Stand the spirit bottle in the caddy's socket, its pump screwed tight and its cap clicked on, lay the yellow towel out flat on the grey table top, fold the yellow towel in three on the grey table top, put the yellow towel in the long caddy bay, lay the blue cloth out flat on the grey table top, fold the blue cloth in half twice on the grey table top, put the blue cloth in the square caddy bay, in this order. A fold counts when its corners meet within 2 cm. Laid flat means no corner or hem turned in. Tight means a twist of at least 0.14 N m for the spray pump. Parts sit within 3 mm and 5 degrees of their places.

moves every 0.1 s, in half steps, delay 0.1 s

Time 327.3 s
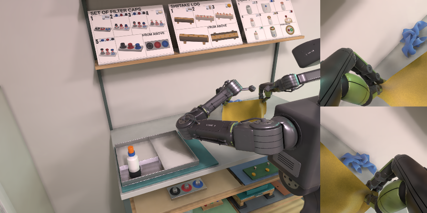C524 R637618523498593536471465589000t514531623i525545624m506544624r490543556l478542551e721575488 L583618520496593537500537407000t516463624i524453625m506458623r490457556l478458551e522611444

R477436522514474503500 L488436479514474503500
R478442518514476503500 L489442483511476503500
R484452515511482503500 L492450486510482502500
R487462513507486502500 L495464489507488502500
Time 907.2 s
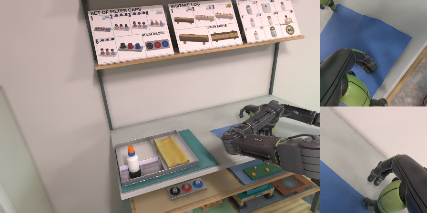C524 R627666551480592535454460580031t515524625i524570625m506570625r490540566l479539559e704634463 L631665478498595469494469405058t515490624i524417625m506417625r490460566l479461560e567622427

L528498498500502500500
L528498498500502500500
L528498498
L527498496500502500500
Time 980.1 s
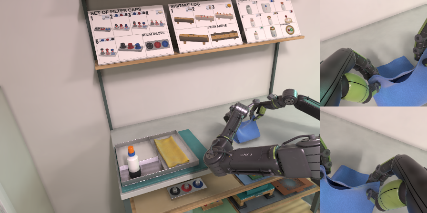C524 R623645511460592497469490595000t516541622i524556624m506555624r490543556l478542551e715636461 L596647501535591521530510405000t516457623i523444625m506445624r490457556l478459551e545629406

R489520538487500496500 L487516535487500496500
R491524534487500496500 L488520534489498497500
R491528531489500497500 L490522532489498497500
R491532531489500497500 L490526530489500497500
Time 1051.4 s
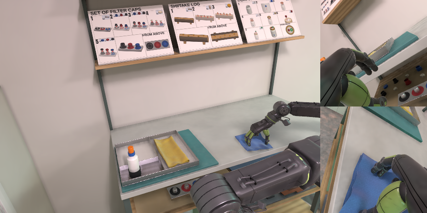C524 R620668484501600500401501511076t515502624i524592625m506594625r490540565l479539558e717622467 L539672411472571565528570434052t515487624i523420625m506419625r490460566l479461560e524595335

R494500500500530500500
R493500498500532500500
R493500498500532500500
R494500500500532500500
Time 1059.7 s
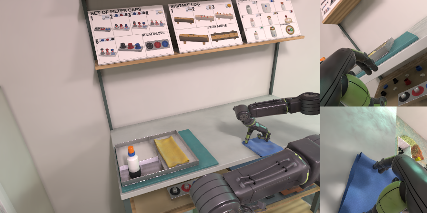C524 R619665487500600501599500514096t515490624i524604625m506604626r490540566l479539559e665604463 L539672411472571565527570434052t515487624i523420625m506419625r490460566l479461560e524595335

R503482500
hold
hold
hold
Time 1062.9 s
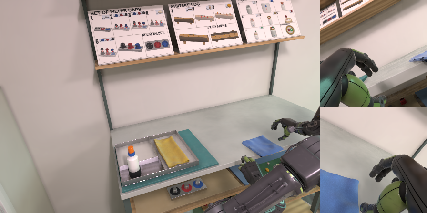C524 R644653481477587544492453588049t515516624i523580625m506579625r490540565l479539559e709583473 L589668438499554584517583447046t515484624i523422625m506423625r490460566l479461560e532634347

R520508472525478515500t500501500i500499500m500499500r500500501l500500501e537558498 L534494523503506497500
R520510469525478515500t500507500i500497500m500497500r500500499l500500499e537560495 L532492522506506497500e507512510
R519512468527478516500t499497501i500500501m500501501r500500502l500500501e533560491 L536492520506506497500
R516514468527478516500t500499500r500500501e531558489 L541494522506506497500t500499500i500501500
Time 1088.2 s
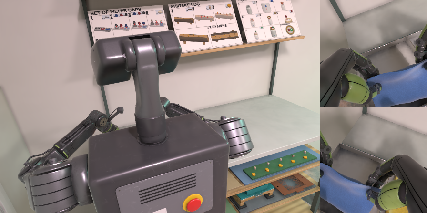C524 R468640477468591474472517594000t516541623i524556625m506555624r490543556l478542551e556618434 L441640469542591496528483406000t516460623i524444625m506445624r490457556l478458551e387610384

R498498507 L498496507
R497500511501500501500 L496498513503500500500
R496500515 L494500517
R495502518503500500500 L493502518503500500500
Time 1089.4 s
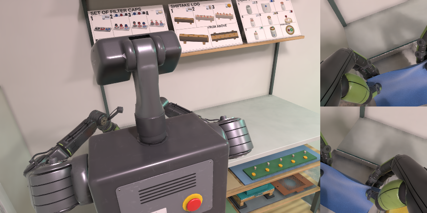C524 R466642485467591476471515595000t516541623i524556625m506555625r490543556l478542551e553617435 L439642477541591499528486405000t516460623i524444625m506445624r490457556l478458551e389610387

hold
R504494493503500500500 L503494494503500500500
R507488487504500501500 L506488489
R510482482507500502500 L507482482506500500500
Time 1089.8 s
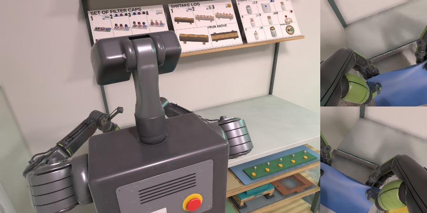C524 R466641484467591477471513595000t516541623i524556625m506555625r490543556l478542551e553618435 L439642476541591500528487405000t516460623i524444625m506445624r490457556l478458551e389610387

R510478479508500503500 L510478476508500503500e486494491
R512478475508500503500 L513476473508500503500
R512478472507500502500 L513474471508500503500
R509476469507500502500 L512476469508500503500
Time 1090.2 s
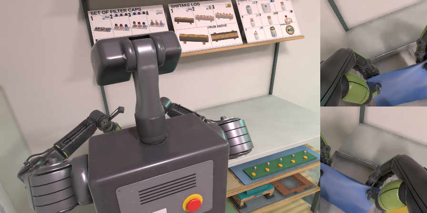C524 R469637480465592482471507596000t516541623i524556625m506555625r490543556l478542551e558619434 L442637472539592505528493404000t516460623i524444625m506445624r490457556l478458551e386610385

R510476468508500503500e521496496 L512476469507500502500
R510480465508500503500 L510478468507500502500
R510484465507500502500 L509482466507500502500
R509490466504500501500 L509490466507500502500
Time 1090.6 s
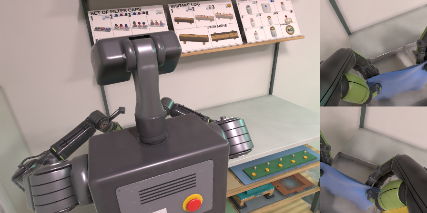C524 R471633473463592488472501596000t516541623i524556625m506555625r490543556l478542551e563619432 L444633465538592511529499404000t516460623i524444625m506445624r490457556l478458551e384610381

R509496469504500501500 L508496468506500503500
R508498473504500501500 L508500473
R506498480504498501500 L506498480503502500500
L503498489
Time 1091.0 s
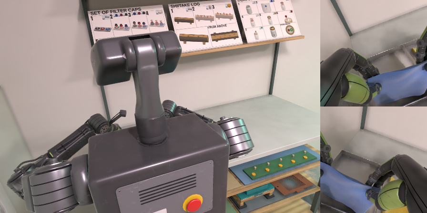C524 R472632467462592491472497596000t516541623i524556625m506555625r490543556l478542551e566620430 L445632459536592514529503404000t516460623i524444625m506445624r490457556l478458551e382611378

R501498496
hold
hold
hold
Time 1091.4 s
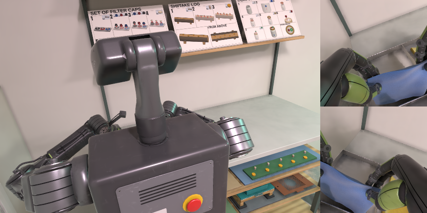C524 R472632467462592492471496596000t516541623i524556625m506555625r490543556l478542551e567620430 L445632459537592514528503404000t516460623i524444625m506445624r490457556l478458551e381612377

hold
hold
hold
R500498497 L500498497
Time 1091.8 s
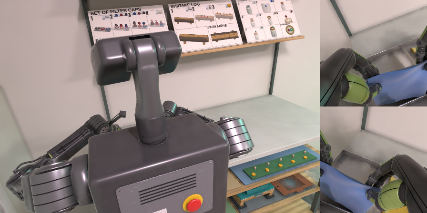C524 R473632467462592492471497596000t516541623i524556625m506555625r490543556l478542551e567620430 L446632459537592514528503404000t516460623i524444625m506445624r490457556l478458551e381612377

hold
hold
hold
hold
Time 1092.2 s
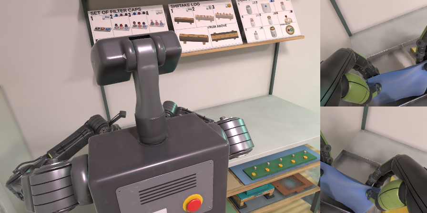C524 R472632467462592492471497596000t516541623i524556625m506555625r490543556l478542551e567620430 L446632459537592514528503404000t516460623i524444625m506445624r490457556l478458551e381612377

hold
R500500500 L500502497
R499502501 L499506499501500501500
R499506501503500500500 L497512503
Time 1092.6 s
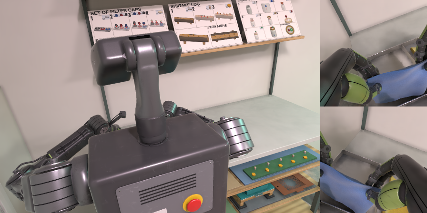C524 R472633467462592492471496596000t516541623i524556625m506555625r490543556l478542551e567620430 L445633459537592514528504404000t516460623i524444625m506445624r490457556l478458551e381612377

R499508504 L496514507503500500500
R497508508 L497512511
R496506513 L494510514501498501500
R494506517 L494508517
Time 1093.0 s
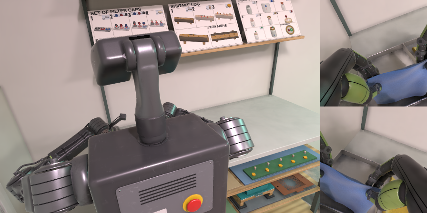C524 R472635469462592493471495596000t516541623i524556625m506555625r490543556l478542551e566621429 L445636461536592515528505404000t516460623i524444625m506445624r490457556l478458551e381613376

R494508520 L494508517500500500500
R495508518497502500500 L496508515499500499500
R494508517 L494508514496500499500
R494508517496500499500 L493508515496500499500
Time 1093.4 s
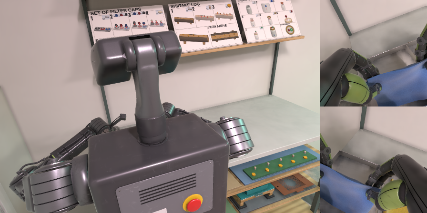C524 R470637473462592492472497596000t516541623i524556625m506555625r490543556l478542551e565621430 L443638465536592515529504404000t516460623i524444625m506445624r490457556l478458551e383614378

R494510517 L494510517496500499500
R495510518496500499500 L495510518496500499500
R497510517493500498500 L494510517493500498500
R496508515493500498500 L497508514493500498500
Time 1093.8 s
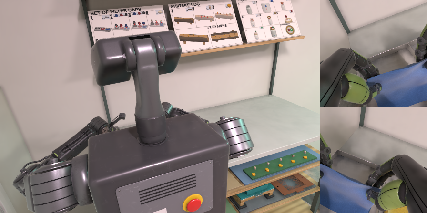C524 R469640477463592488471501596000t516541623i524556625m506555625r490543556l478542551e562621431 L442641469538592511529500404000t516460623i524444625m506445624r490457556l478458551e384614380

R496508513496500499500 L497508511496500499500
R497508508496500499500 L497506508496500499500
R499506504 L497504506
R500500503
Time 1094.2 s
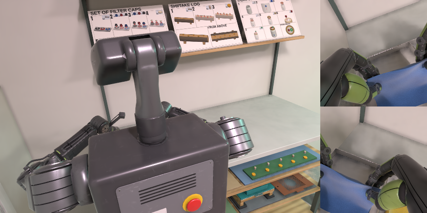C524 R468642480464592484471505596000t516541623i524556625m506555625r490543556l478542551e559621432 L441643472539592507528495404000t516460623i524444625m506445624r490457556l478458551e386613382

hold
hold
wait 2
R500500500499500499500 L500500500
R500504503 L497502503497500500500e501492507
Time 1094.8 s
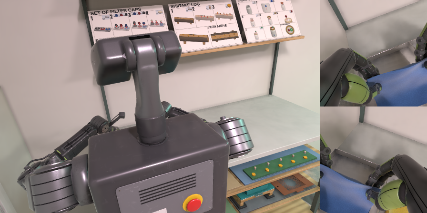C524 R468642480464592484471505596000t516541623i524556625m506555625r490543556l478542551e559621432 L441643472539592507528495404000t516460623i524444625m506445624r490457556l478458551e386613382

R497504506497500500500 L497504506496500499500
R497504506496500499500 L496504507496500499500
R497504506496500499500 L497506506
R496506504 L497504506497500500500
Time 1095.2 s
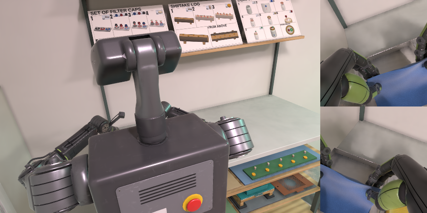C524 R468643482465592482471507596000t516541623i524556625m506555625r490543556l478542551e558620433 L441645473540592504528492404000t516460623i524444625m506445624r490457556l478458551e387612383

R497506506497500500500 L497504506497500500500
R498504507496500499500 L497504506497500500500
R498504507 L497506506496500499500
R497506506497500500500 L497506506
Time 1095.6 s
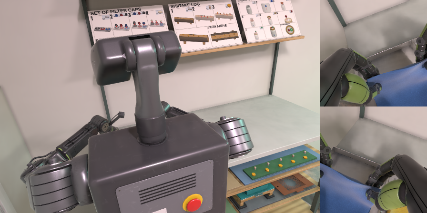C524 R467645483466592479471511595000t516541623i524556625m506555625r490543556l478542551e556620433 L440646475540592502528490405000t516460623i524444625m506445624r490457556l478458551e388612385

R497506506496500499500 L497504506497500500500
R497504506 L497506506497500500500
R498506507499500499500 L498506507
R498506507497500500500 L500506506499500499500
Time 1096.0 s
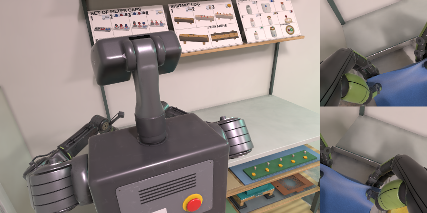C524 R466647485466591477471513595000t516541623i524556625m506555625r490543556l478542551e554620434 L439648477540591500528488405000t516460623i524444625m506445624r490457556l478458551e389612386

R498506507 L500506506496500499500
R499506504499500499500 L500506506
R499506504 L497506506
R499506504499500499500 L497506506499500499500
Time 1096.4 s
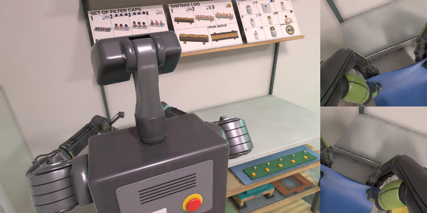C524 R466649487467591476471515595000t516541623i524556625m506555625r490543556l478542551e552619434 L439650478541591498528485405000t516460623i524445625m506445624r490457556l478458551e391612387

R499506504497500500500 L499506504
R499506504 L500504506
R500506506 L498506507499500501500
R499508504499502499500 L497506506497500500500
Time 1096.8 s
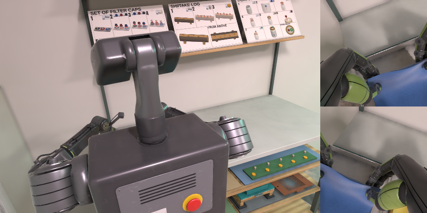C524 R465651488467591474471517594000t516541623i524556625m506555625r490543556l478542551e551619435 L439651480542591497528484405000t516460623i524444625m506445624r490457556l478458551e392612388

R499508504 L499506504
R499508504499500499500 L499506504
R499506504 L499506504497498500500
R499506504499500501500 L497506506
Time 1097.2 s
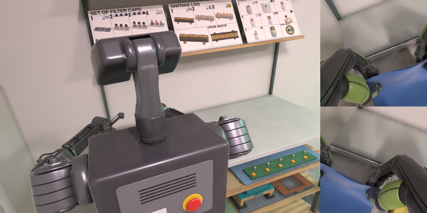C524 R465653490468591473472518594000t516541623i524556625m506555625r490543556l478542551e549619435 L438653482542591496528483405000t516460623i524444625m506445624r490457556l478458551e394612389

R499508504 L497506506
R499508504499500499500 L497506503
R499506504 L499506504499500499500
R499506504 L499508504
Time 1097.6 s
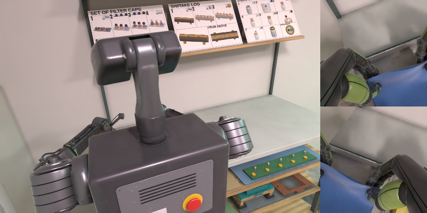C524 R464655491468590472472519594000t516541623i524556625m506555625r490543556l478542551e548619435 L438655483542591495528481406000t516460623i524444625m506445624r490457556l478458551e395612391

R500508503 L499506504
R500508503 L499506501
R499508504497500500500 L499506501
R499506504 L499508504
